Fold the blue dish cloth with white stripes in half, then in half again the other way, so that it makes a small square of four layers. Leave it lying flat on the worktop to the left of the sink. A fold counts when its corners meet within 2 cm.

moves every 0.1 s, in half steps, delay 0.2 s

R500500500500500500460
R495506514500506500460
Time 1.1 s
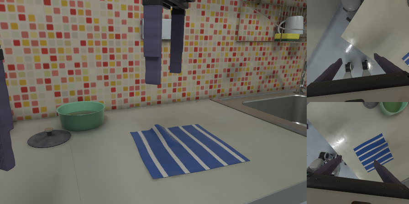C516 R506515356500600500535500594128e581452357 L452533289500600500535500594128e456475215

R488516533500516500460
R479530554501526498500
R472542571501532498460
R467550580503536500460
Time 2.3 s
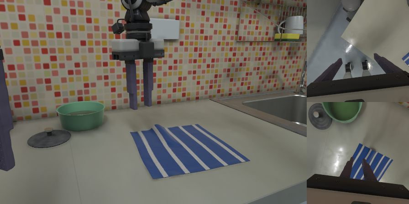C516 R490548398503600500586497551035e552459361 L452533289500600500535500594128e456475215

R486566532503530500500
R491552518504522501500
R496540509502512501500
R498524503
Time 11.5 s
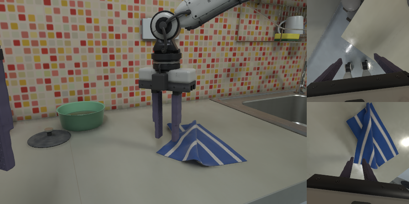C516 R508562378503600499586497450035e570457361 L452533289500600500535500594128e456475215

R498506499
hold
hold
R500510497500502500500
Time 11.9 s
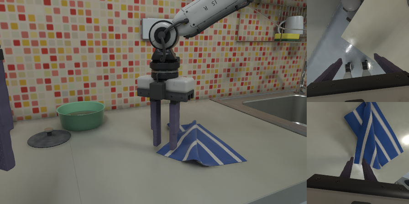C516 R508563378503600499586497449035e569458362 L452533289500600500535500594128e456475215

R496518495500504500500
R498518496500504500500
R500514500
hold
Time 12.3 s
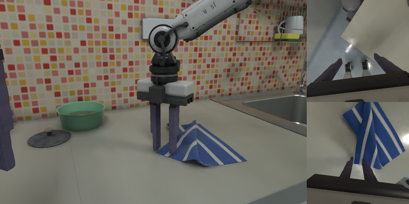C516 R508566377503600499585497447035e568459362 L452533289500600500535500594128e456475215

R500504500
hold
hold
R500504500500500500495
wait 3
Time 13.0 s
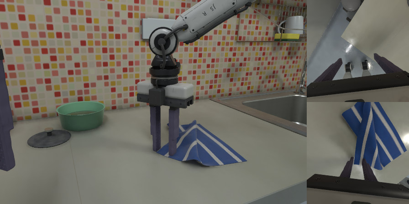C516 R508567377502600499585497447034e568459362 L452533289500600500535500594128e456475215

R500504500500500500495
hold
R500504500500500500495
hold
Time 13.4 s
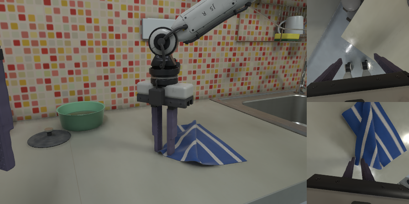C516 R508567377503600498585497447025e567459362 L452533289500600500535500594128e456475215

R499504502500500500495
hold
R502504501500500500495
R502504501
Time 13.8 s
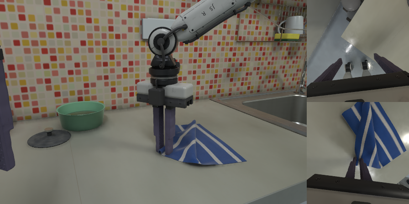C516 R508566377503600498585497447015e567459362 L452533289500600500535500594128e456475215

R500504500500500500497
hold
R500504500500500500497
hold
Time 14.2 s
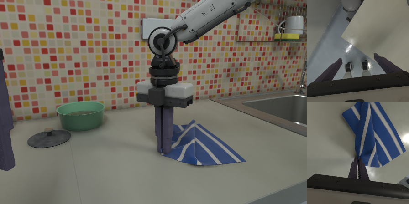C516 R508566377503600498585497447005e567459362 L452533289500600500535500594128e456475215

hold
hold
hold
R502504501500500500505
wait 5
R504482498500498500500
R508458499500494500500
R517440498500482500500
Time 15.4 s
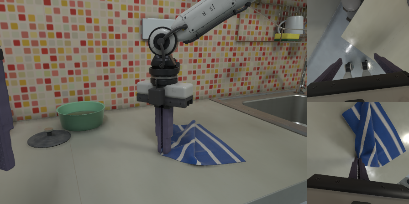C516 R508565377503600498585497448004e568459362 L452533289500600500535500594128e456475215

R526434495500470500500
R539438492500466500500
R550446490500466500500
R557456490500466500500e562484474
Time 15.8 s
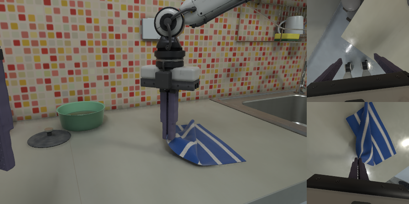C516 R513552376501600499593498464004e580456359 L452533289500600500535500594128e456475215

R563466490498464499500e558480469
R567480488498464499500
R570494487501466498500
R567508488501466498500
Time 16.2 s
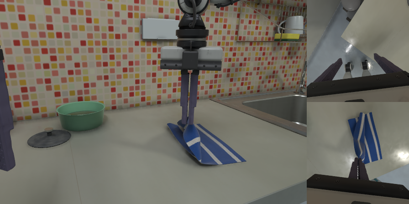C516 R524544374500600499599500487004e594452353 L452533289500600500535500594128e456476215

R564520488500466500500
R558532489500466500500
R552542491500468500500
R538546493498480499500
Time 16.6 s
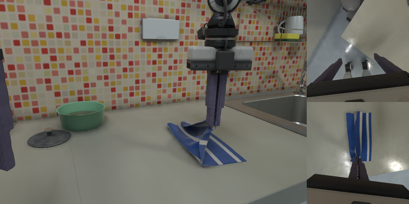C516 R540548371500600500599500516003e604450346 L452533289500600500535500594128e456476215

R526544495
R512526497
R506508499
hold
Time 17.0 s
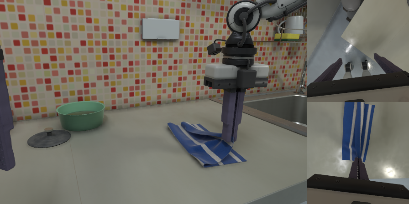C516 R546557370500600499597500525003e606451345 L452533289500600500535500594128e456476215

hold
R506518502
R513536502
R513536502
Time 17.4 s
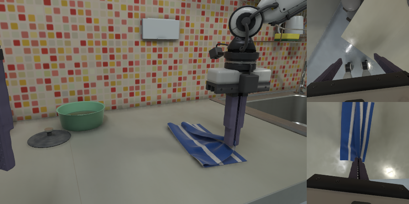C516 R546557370500600500597500525003e606452345 L452533289500600500535500594128e456476215

R507526500
R503514500
hold
hold
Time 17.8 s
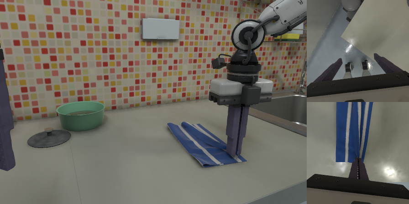C516 R549564370500600499597500525003e605453347 L452533289500600500535500594128e456476215

hold
R500500500500500500540
R500500500500500500540
R500500500500500500540
R500500500500500500539
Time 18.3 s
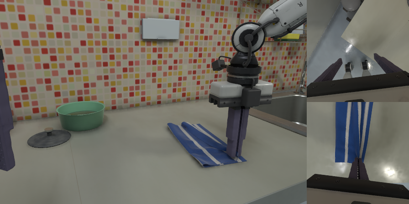C516 R549564370500600500597500525016e605453347 L452533289500600500535500594128e456476215

hold
hold
hold
hold
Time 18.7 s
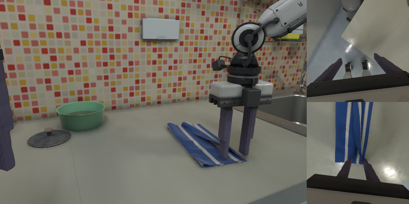C516 R549564370500600500597500525044e605453347 L452533289500600500535500594128e456476215

hold
R512498504
R525496506
R531496508
R534500508
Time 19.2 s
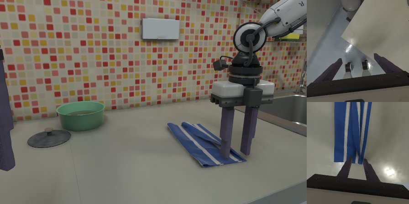C516 R552564371500600499597500525044e606452345 L452533289500600500535500594128e456476215

R531502508
R528506506
R519510504
R510514503
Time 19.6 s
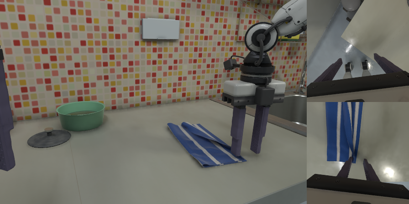C516 R559565372500600500597500524044e609450342 L452533289500600500535500594128e456476215

R504510501
R500502500
R496482505500504500500
R490466510500512500500
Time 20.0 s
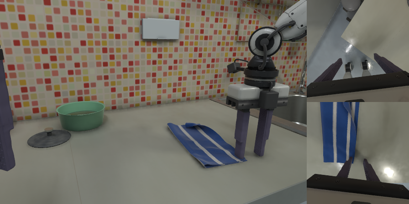C516 R559566373500600499597500524044e609451342 L452533289500600500535500594128e456476215

R484462518500524500500
R480466523501532498500
R474472528500536500500
R469474534500536500500
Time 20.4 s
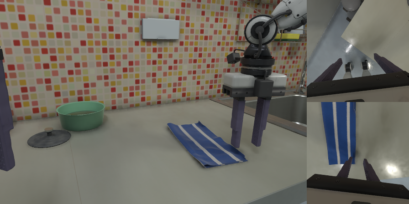C516 R556558376500600500600500509044e608449342 L452533289500600500535500594128e456476215

R466476539500536500500
R463478542500536500500
R459482544500536500500
R458484549502536501500
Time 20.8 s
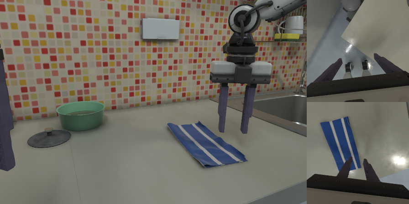C516 R549553384500600499598500481044e603451346 L452533289500600500535500594128e456475215

R456486549502536501500
R454488551502536501500
R454492551500536500500e458522533
R453494552500536500500
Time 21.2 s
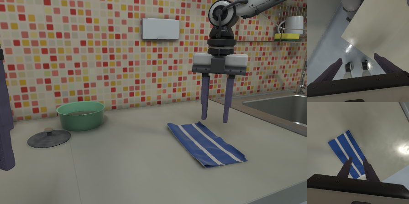C516 R540550395500600500589500455044e596456354 L452533289500600500535500594128e456475215

R454498551503536500500
R456502549503536500500
R457506548502536501500
R460508547502536501500
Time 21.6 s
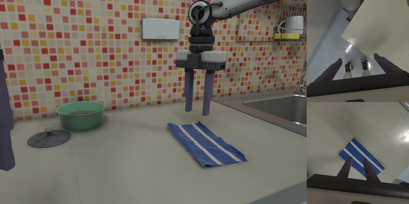C516 R529549407501600499571499430044e586462361 L452533289500600500535500594128e456475215

R463512542502536501500
R464514538502536501500
R468518533503534502500
R473522530503534502500
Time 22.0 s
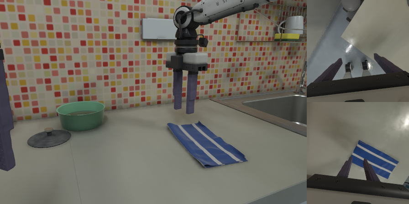C516 R522552415501600499552499414044e573466365 L452533289500600500535500594128e456475215

R482522521502532501500
R486522515502526501500
R491524508502516501500
R494524505500508500500
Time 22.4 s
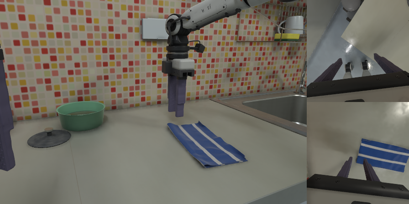C516 R518557420500600500530500405044e565467366 L452533289500600500535500594128e456475215

R498516503
R499506502
hold
R500500500
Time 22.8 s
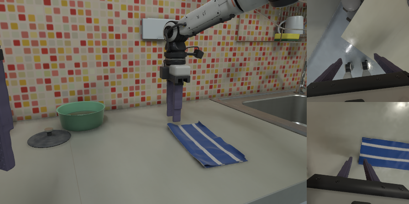C516 R517560421500600500527500404044e562469366 L452533289500600500535500594128e456475215

R506500499
R523500492498500499500
R542502487496500499500
R546510485493500500500
R542518487492502497500
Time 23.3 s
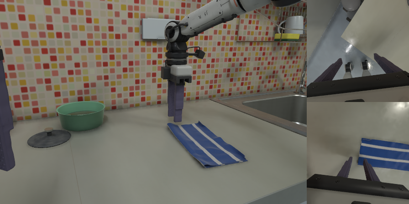C516 R522560419500600498527498404044e567469366 L452533289500600500535500594128e456475215

R524524491
R511524496498500499500
R503520500
R500514500
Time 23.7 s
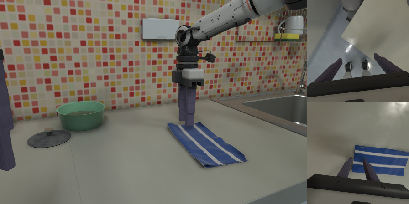C516 R527565417501600495526495404044e571471366 L452533289500600500535500594128e456475215

R500508500
hold
hold
R500504500500500500495
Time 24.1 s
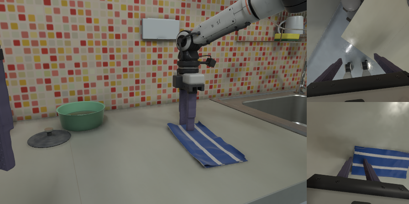C516 R528566417501600495526495404044e571472367 L452533289500600500535500594128e456475215

hold
hold
R501504498498500499495
hold
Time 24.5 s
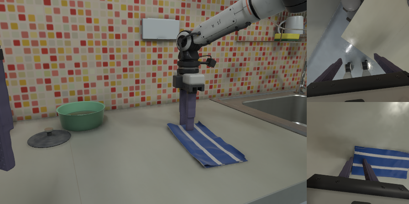C516 R527566417501600495526495404034e571472367 L452533289500600500535500594128e456475215

R501504498500500500495
hold
R501504498498500499495
hold
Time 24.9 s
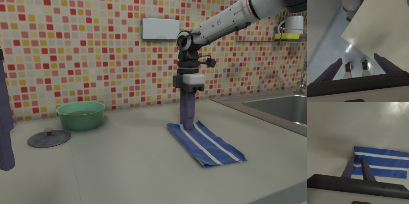C516 R528566417501600496526495404025e571472367 L452533289500600500535500594128e456475215

R500504500500500500495
hold
R500504500500500500495
hold
